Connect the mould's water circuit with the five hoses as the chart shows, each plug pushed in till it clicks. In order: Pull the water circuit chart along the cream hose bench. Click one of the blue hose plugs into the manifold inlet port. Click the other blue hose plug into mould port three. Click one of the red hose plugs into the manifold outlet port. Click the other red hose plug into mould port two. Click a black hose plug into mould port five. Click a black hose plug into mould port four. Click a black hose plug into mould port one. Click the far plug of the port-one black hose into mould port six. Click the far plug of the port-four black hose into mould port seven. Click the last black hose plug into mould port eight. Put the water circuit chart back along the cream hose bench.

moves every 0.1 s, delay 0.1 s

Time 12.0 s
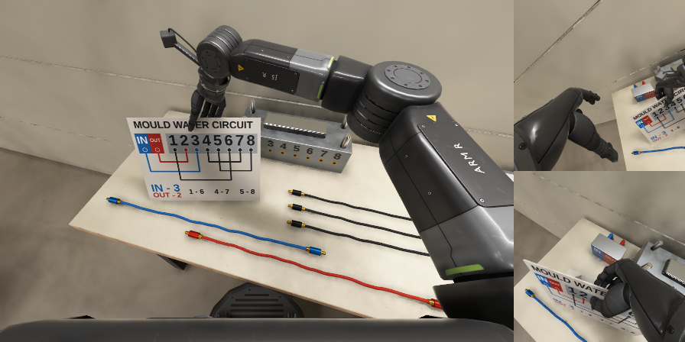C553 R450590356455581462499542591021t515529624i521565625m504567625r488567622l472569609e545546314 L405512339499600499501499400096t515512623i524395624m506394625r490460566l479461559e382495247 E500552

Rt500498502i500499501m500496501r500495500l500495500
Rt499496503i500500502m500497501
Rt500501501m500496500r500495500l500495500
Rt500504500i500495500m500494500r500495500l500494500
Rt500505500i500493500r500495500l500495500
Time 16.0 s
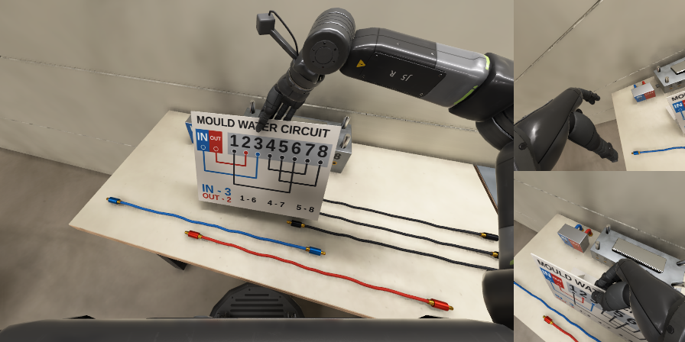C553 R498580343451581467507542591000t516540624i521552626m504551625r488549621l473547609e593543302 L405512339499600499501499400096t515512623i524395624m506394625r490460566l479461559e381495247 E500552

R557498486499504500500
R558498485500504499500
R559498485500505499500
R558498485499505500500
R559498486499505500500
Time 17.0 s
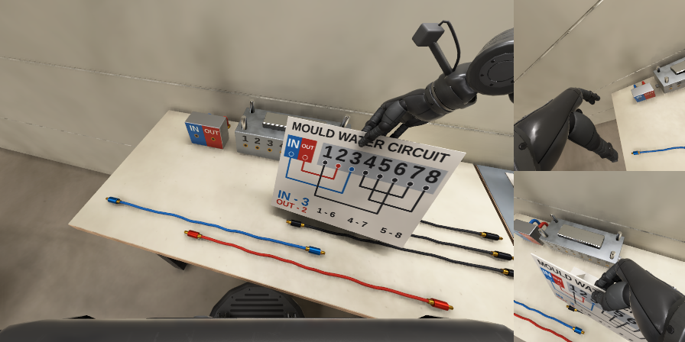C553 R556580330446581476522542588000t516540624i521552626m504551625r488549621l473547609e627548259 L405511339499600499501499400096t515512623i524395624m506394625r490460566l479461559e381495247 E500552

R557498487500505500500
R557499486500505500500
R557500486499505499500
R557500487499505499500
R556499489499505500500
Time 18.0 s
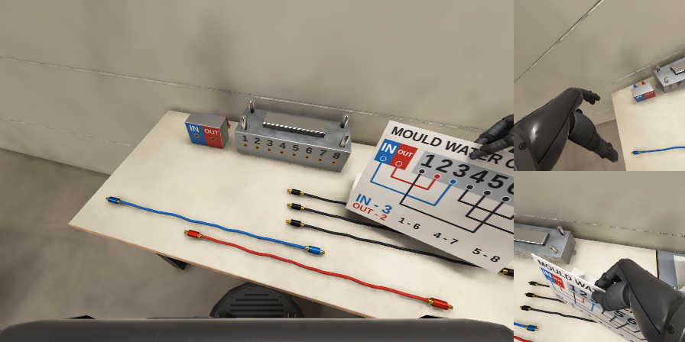C553 R612580322443580484536542583000t516540624i521552626m504551625r488549621l473547609e631550232 L405511339499600500501500400096t515512623i524395624m506394625r490460566l479461559e380495248 E500552

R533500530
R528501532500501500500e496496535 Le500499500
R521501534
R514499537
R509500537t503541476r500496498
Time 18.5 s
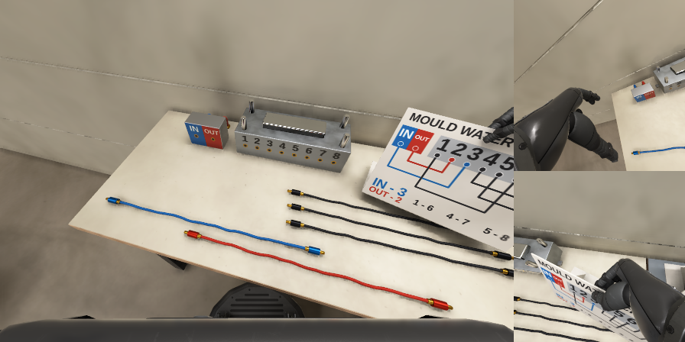C553 R629581337442580485538543582000t516540624i521552626m504551625r488549621l473547609e630549248 L405511339499600499501499400096t515512623i524395624m506394625r490460566l479461559e380495247 E500552

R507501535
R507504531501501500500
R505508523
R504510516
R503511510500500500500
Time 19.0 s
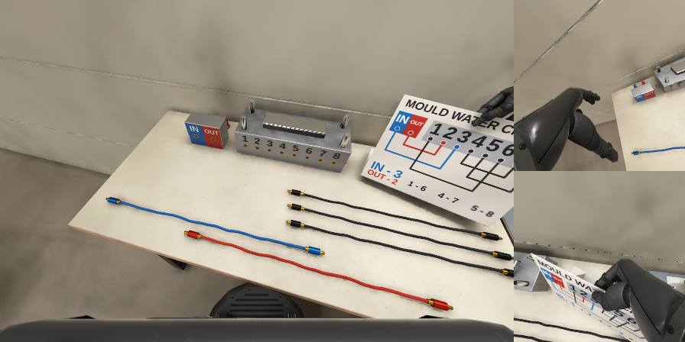C553 R634584353442580486538542582000t516540624i521552626m504551625r488549621l473547609e624548267 L405511339499600499501499400096t515512623i524395624m506394625r490460566l479461559e380495247 E500552

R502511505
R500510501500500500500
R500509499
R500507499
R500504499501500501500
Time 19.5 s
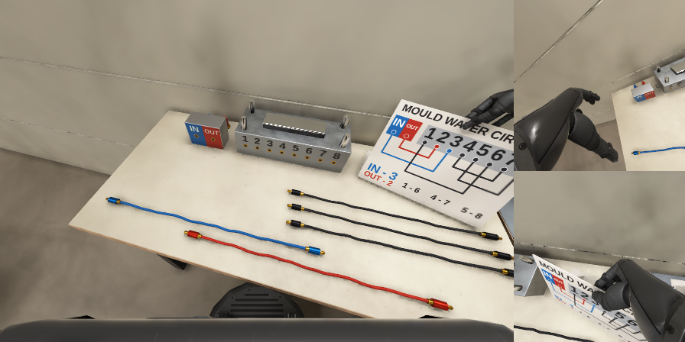C553 R635590356442580486538542582000t516540624i521552626m504551625r488549621l473547609e622550271 L405511339499600499501499400096t515512623i524395624m506394625r490460566l479461559e381495247 E500552

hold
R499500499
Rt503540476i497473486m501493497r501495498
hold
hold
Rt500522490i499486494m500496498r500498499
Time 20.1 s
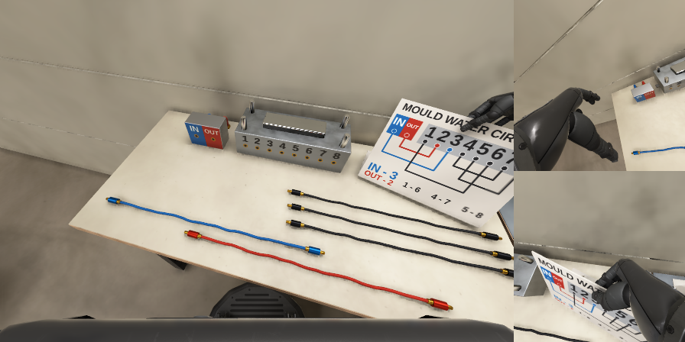C553 R635591356441580487537542583000t516540624i521552626m504551625r488549622l473547609e622551270 L405511339499600499501499400096t515512623i524395624m506394625r490460566l479461559e381495247 E500552

Rt500501500i501500500m499500500r500500499
R499499500t500499500i500501500m500501500r500501500l500501500
Rt500499500i499501500m500502500r500502500l500502500
Rt500499499i499502499m500502499r500503500l500503500
Rt500498500i499502500m500503500r500503500l500504500
Rt500497500i499503500m500503500r500503500l499504500
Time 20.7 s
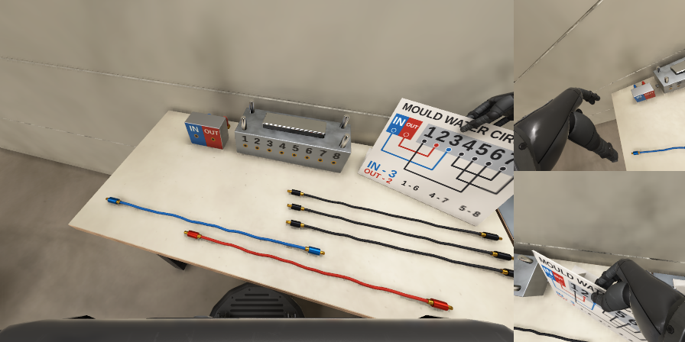C553 R635591356441580486537542583002t516537624i522555627m504553625r487551621l473549609e622551270 L405511339499600499501499400096t515512623i524395624m506394625r490460566l479461559e380495247 E500552

Rt500498500i500503500
Rt500501500
hold
Rt500497500i500506500m500506500r500508500l499508500
Rt499493500i500506499m500508500r500509500l500511500
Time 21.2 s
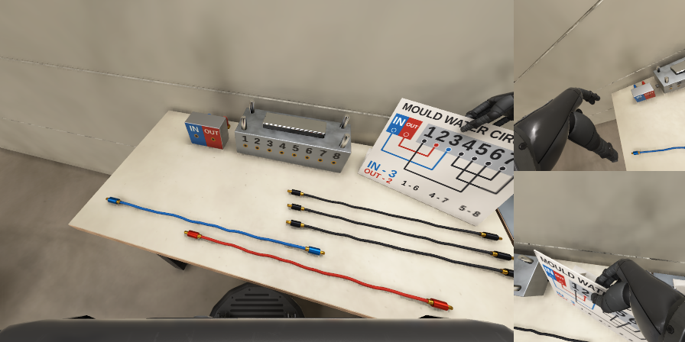C553 R635591356441579486537542583006t516537624i521559626m504556625r487554621l472553609e622551271 L405511339499600499501499400096t515512623i524395624m506394625r490460566l479461559e381495247 E500552

Rr500509500
Rl500507500
Rl501504500
hold
R500496500t500495500i500504500m500505500r500505500l501506500
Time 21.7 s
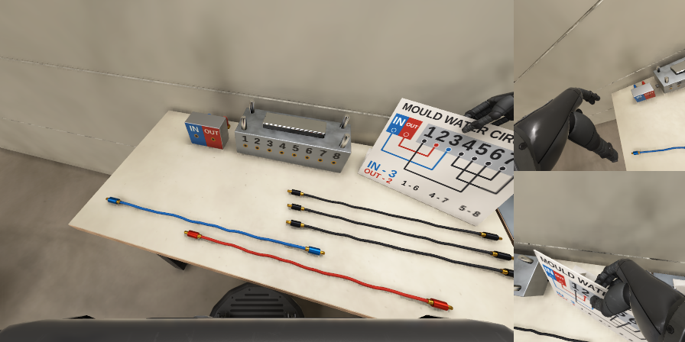C553 R635591356441579486537542583020t515530624i521565625m504564625r487564621l472566609e622551271 L405511339499600499501499400096t515512623i524395624m506394625r490460566l479461559e380495247 E500552

R502493501t500494500i500505500r500506500l500506500
R505485505m500505500
R509475508t500495500i500505500m500505500r500505500l500505500
R505469506501499499500t500496500r500504500
R496470499501498497500t500496500i500504500m500504500r500504500l500504500
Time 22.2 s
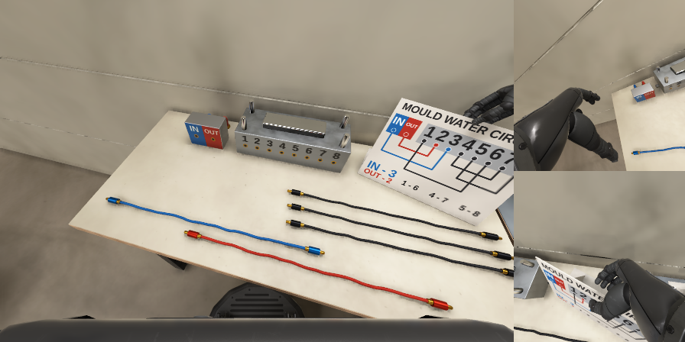C553 R638584358441579487537542583033t515523624i521571625m504571625r487572621l473574609e619548276 L405511339499600499501499400096t515512623i524395624m506394625r490460566l479461559e380495247 E500552

R486475489502497495500
R477481481503496494500
R471487477503495494500
R466488475503494494500
R457488471504492493500
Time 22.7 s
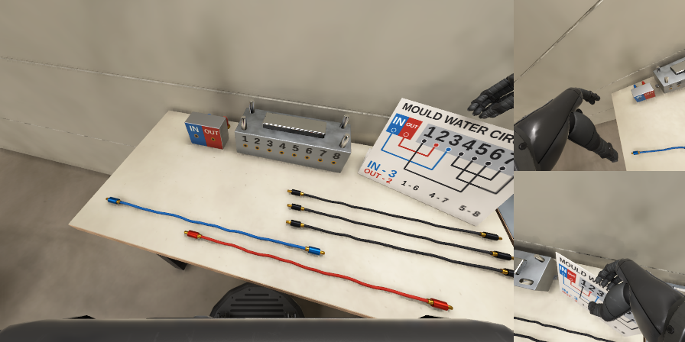C553 R629575351449585486535535587039t515520624i521574625m504574625r487575622l473576609e625546265 L405511339499600499501499400096t515512623i524395624m506394625r490460566l479461559e380495247 E500552

R450490470505491492500
R445497473505491491500
R444504478504491491500
R442508482504491491500
R441510484504491491500
